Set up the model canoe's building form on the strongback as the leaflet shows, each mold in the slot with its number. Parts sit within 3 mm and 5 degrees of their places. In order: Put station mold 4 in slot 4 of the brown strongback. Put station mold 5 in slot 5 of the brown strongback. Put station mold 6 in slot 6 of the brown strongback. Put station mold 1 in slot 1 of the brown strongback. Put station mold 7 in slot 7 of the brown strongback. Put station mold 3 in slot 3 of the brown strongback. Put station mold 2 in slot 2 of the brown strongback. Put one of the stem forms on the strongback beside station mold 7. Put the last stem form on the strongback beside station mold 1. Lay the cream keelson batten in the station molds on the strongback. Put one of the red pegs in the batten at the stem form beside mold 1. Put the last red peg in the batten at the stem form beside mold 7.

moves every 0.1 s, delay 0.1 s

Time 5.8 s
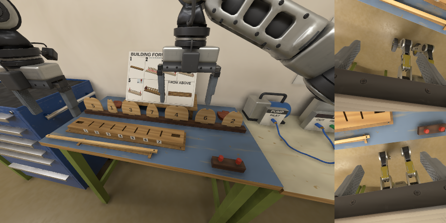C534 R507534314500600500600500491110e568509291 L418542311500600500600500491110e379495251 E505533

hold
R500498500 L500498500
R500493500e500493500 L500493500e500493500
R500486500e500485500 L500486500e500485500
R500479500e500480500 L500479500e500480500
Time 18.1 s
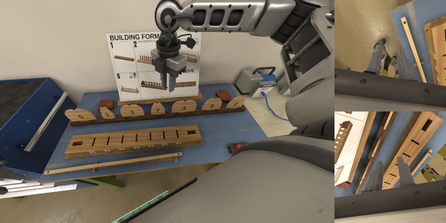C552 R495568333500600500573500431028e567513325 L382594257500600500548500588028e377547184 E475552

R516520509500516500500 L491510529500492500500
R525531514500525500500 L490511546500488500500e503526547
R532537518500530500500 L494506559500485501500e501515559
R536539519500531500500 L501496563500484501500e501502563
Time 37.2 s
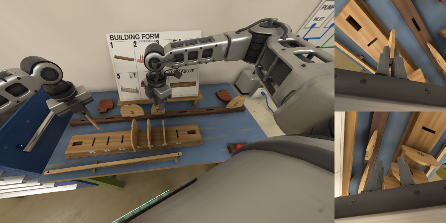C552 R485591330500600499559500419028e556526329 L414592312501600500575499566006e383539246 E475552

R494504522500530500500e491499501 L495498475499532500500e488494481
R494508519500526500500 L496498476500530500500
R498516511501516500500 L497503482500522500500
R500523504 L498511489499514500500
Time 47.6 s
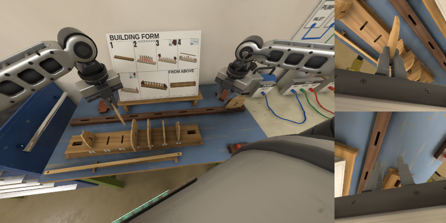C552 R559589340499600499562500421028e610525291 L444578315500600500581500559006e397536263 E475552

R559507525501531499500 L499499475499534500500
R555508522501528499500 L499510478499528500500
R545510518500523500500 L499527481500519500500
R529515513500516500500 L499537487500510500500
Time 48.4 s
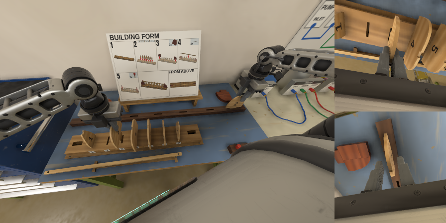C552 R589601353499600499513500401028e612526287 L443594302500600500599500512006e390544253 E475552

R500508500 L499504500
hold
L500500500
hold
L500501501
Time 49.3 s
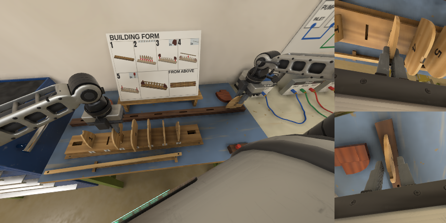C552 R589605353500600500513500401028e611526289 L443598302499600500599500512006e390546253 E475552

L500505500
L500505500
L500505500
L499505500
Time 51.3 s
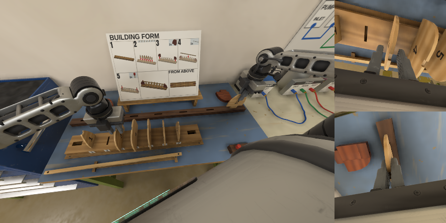C552 R589600353500600500513500401006e612526288 L443598302500600500599500512028e390547253 E475552

R474478497500493500500 L486457490
R455484493500488500500 L468472477
R442487491500485500500 L454485466
R437489490500484500500 L448491461
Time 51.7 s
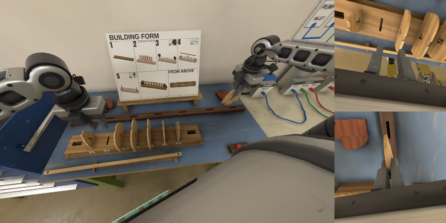C552 R571591351500600500529500404006e610525290 L431582293500600500599500512028e380537242 E475552

R436491490499483500500 L448494460
R436491489499483500500 L449496460
R436491489500483500500 L449496460
R437491488500483501500 L449494459
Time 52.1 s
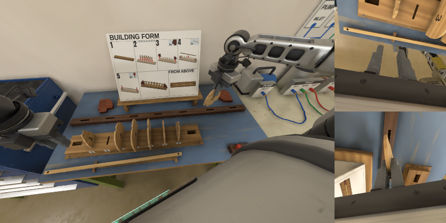C552 R546587346500600500550500413006e604526300 L411580277500600501599500512028e372535221 E475552

R438491487500484501500 L450493459
R439490485500484500500e462484533 L451493459
R439489483500483500500e458480532 L457495465
R438488483500483501500 L468497474
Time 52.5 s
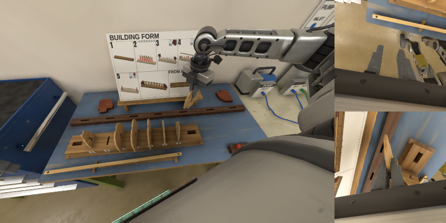C552 R519583340501600500570500428006e590525314 L390577260500600501599500512028e371529192 E475552

R439491482499483501500 L481499485
R440491481500483500500
R440490480500483500500
R440490479500484501500e442493513 L500500500
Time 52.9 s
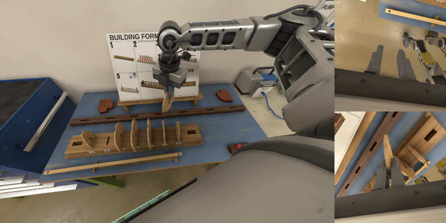C552 R490578330501600500588499452006e561520328 L383576254500600500599500511028e374526182 E475552

R441489477500484501500e443493508
R442489475500483501500e442494503
R442491474500483501500e440493497
R442492473500483501500e441495492
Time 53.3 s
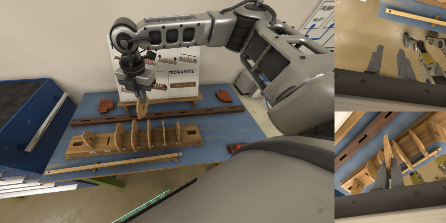C552 R467575320500600500596500472006e542519329 L383577254500600500599500512028e374526182 E475551

R442492472500483500500
R443492472500484501500
R445497473500484501500
R446506475500483501500
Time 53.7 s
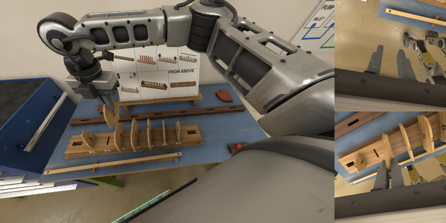C552 R442571308500600499600500497006e516516324 L383576254500600500599500512028e374526183 E475552

R457523480500487501500
R476544488500494501500
R491550496
R499542501
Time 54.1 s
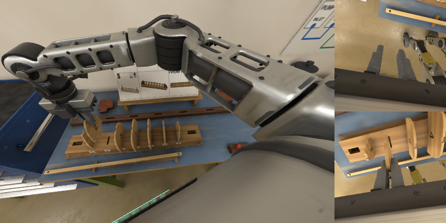C552 R427584300500600499599500512006e498522314 L383576254500600500599500512028e374526183 E475552

R501530501501500500500
R501521501
R501512501
R501505501
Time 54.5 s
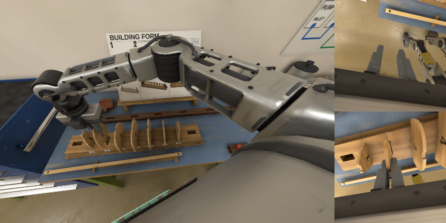C552 R427596300500600500599500512006e497530313 L383576254500600500599500512028e374526183 E475552

hold
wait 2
R500501501
R499503501
R499505501
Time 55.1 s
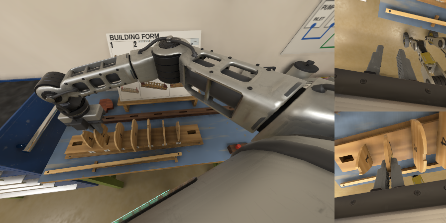C552 R427597301500600500599500512006e497530313 L383576254500600500599500512028e374526183 E475552

R500505500
R500505500
R500506500
R500506500
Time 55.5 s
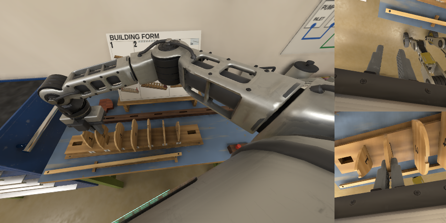C552 R427599301500600500599500512006e497531312 L383576254500600500599500512028e374526183 E475552

R499505500
R499505501
R499505501
R500505500
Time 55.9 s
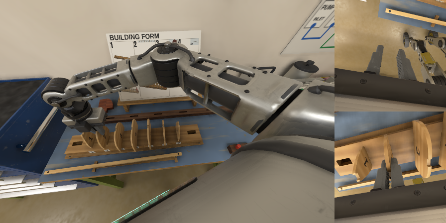C552 R427601301501600500599500512006e497533312 L383576254500600500599500512028e374526183 E475552

R500505500
R500505500
R500505500
R500504500
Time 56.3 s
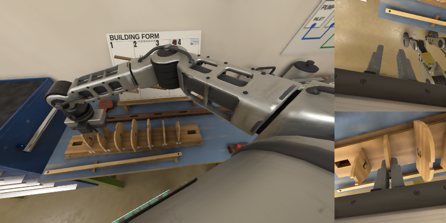C552 R427603301500600500599500512006e497534312 L383576254500600500599500512028e374526183 E475552

hold
hold
R500500500
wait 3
R500500500500500500522
hold
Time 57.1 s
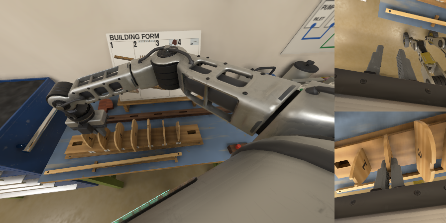C552 R427604301500600500599500512006e497534312 L383576254500600500599500512028e374526183 E475552

hold
hold
R500495500
R499483500
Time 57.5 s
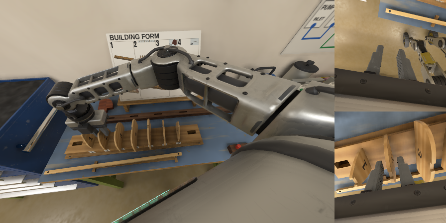C552 R427603301500600500599500512028e497534312 L383576254500600500599500512028e374526183 E475552

R499469500 L501502505501500500540
R502456501 L503506516503499500540
R515456504 L506511530505499500540
R537470510 L509514543507499501538
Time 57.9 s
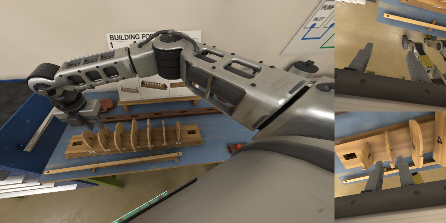C552 R428589301500600500599500512028e498528313 L384578259500600503599500512068e373527185 E475552

R555486516 L510516552509498502500
R563495518 L510517557510498502500
R564499517 L509519558511498502500
R563501518 L510520556511498502500
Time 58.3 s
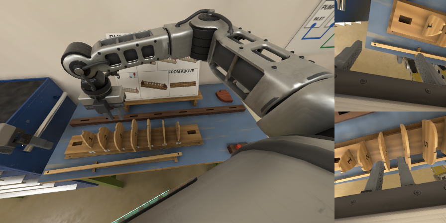C552 R451582308499600500599500512028e518522325 L388585282497599516599500515104e371533201 E475552

R563501519 L511520555511498502500
R563500518 L512519555511498502500e508515539
R563499518 L513519556511498502500e510514538
R564499519 L514520556511498502500
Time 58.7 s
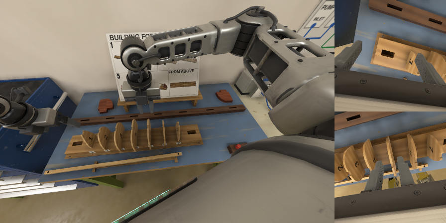C552 R478582316499600500599501512028e545521330 L392594306494595531598501518104e373541218 E475552

R563500519 L515523555511498502500
R561501518 L515523555511498502500
R555501516 L516524553511498502500
R543501512e540500479 L517524550511498502500
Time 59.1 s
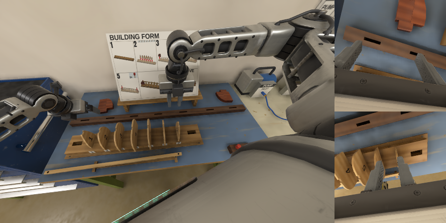C552 R505582324499600500599501512028e574522324 L399604330490589545598500521104e380549235 E475552

R528500508e525497485 L516522544510499502500
R513500503 L512517533507499501500
L507510521505499501500
L503504509
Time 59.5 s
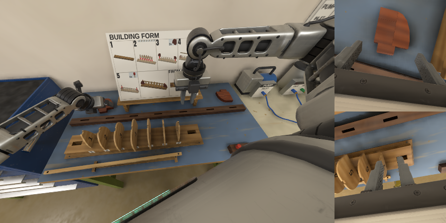C552 R515581327500600500599500512028e586521317 L405612347488583554597500523104e391556248 E475552

hold
L499500500
hold
hold
L498507504
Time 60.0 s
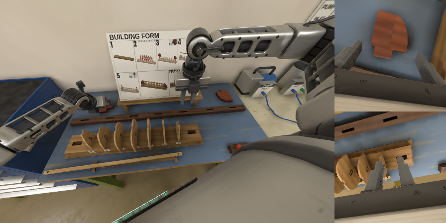C552 R515581327500600500599500512028e586521317 L405613348487582556597500523104e392557249 E475552

L497514508
L497515509
L497512509
L498511508
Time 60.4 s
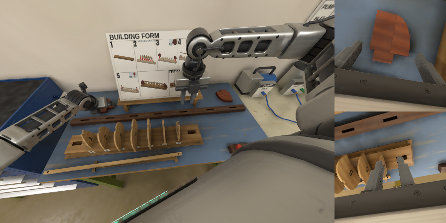C552 R515581327500600500599500512028e586521317 L404618351487582556597500523104e396559252 E475552

L498511507
L499507504
L500502501500500500460
L500500500500500500460
